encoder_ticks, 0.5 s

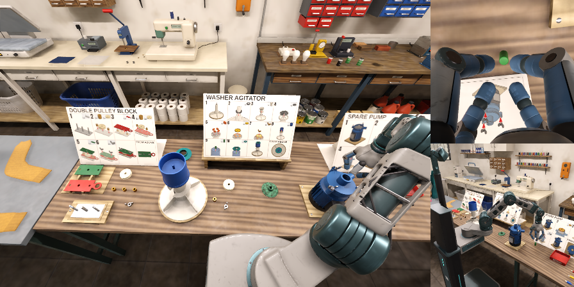R joints 61 -19 40 84 0 56 -81, 478 -448 88, 0 0 -100, 77 64 0, 33, tips 0 -26 157, 26 0 157, 0 26 157, -26 0 157. Torso joints 592. Base. Head 3 49. Camera 18 167 762, 66 3 -75, 5 -100 0
2744,1828,2507,3002,2046,2685,1123,33,0,-26,157,26,0,157,0,26,157,-26,0,157,592,0,0,2048,2082,2601

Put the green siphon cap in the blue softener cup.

2770,1789,2554,3007,2047,2631,1136,33,0,-26,157,26,0,157,0,26,157,-26,0,157,593,0,0,2048,2084,2601
